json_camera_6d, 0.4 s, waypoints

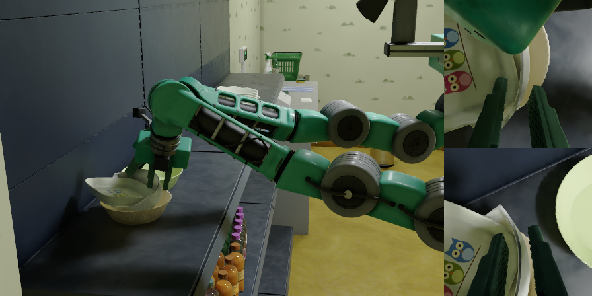R -221 60 1298, -58 71 41, 34 -25 91, 23. L -145 88 1200, -18 74 65, 98 15 10, 23. Base. Camera 1694, -2 -96 -28
{"right": {"position": [-0.221, 0.060, 1.298], "rotation": [-0.744, -0.662, 0.097, 0.337, -0.246, 0.909], "gripper": 0.023}, "left": {"position": [-0.145, 0.088, 1.200], "rotation": [0.021, -0.655, 0.755, 0.983, 0.152, 0.104], "gripper": 0.023}, "base": [0.000, 0.000, 0.000]}

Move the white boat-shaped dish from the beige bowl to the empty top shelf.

{"right": {"position": [-0.224, 0.070, 1.302], "rotation": [-0.737, -0.669, 0.095, 0.337, -0.241, 0.910], "gripper": 0.023}, "left": {"position": [-0.145, 0.098, 1.206], "rotation": [0.026, -0.655, 0.755, 0.981, 0.162, 0.107], "gripper": 0.023}, "base": [0.000, 0.000, 0.000]}
